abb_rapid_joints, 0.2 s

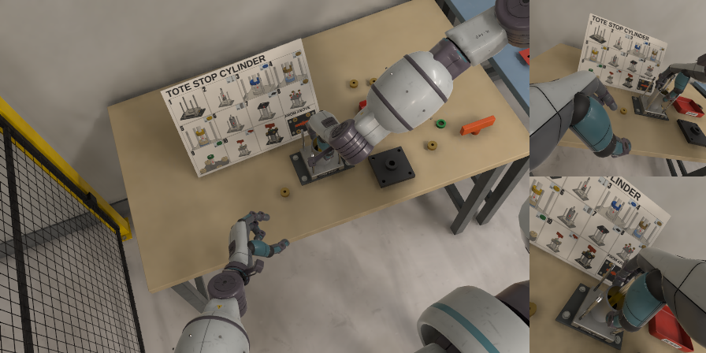R joints 126 17 -120 107 48 -75 117, 727 60 117, 10 -1 -100, 97 -22 10, 50, tips 21 22 153, 34 92 154, 9 92 154. L joints -8 97 1 120 -11 6 148, 576 315 140, 3 -76 -64, -100 -3 0, 42, tips 21 -15 153, 21 -101 154, 8 -54 93. Torso joints 452. Base. Camera 121 445 1350, 44 -14 -89, -52 -85 -12
T_ROB_R: MoveAbsJ [125.7,16.8,-119.6,106.7,48.1,-75.1,117.0], vmax, fine, tool0;
T_ROB_R: g_MoveTo 49.9;
T_ROB_R: Set_thumb [21.3,21.5,153.1];
T_ROB_R: Set_index [33.8,92.0,154.4];
T_ROB_R: Set_middle [9.4,91.7,154.1];
T_ROB_L: MoveAbsJ [-8.2,97.1,1.3,120.4,-10.9,6.2,147.6], vmax, fine, tool0;
T_ROB_L: g_MoveTo 42.3;
T_ROB_L: Set_thumb [21.4,-14.9,153.1];
T_ROB_L: Set_index [21.1,-101.1,154.4];
T_ROB_L: Set_middle [8.5,-54.0,93.0];
Set_torso [451.8];
Set_base [0.0,0.0,0.0];

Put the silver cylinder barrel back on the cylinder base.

T_ROB_R: MoveAbsJ [125.6,17.0,-119.6,106.4,48.2,-74.8,116.5], vmax, fine, tool0;
T_ROB_R: g_MoveTo 35.0;
T_ROB_R: Set_thumb [23.3,43.4,149.2];
T_ROB_R: Set_index [32.5,80.5,152.4];
T_ROB_R: Set_middle [9.1,81.5,151.3];
T_ROB_L: g_MoveTo 42.8;
T_ROB_L: Set_thumb [21.5,-14.4,153.1];
T_ROB_L: Set_index [21.1,-101.3,154.4];
T_ROB_L: Set_middle [8.5,-54.2,92.5];
Set_base [0.1,0.0,0.0];
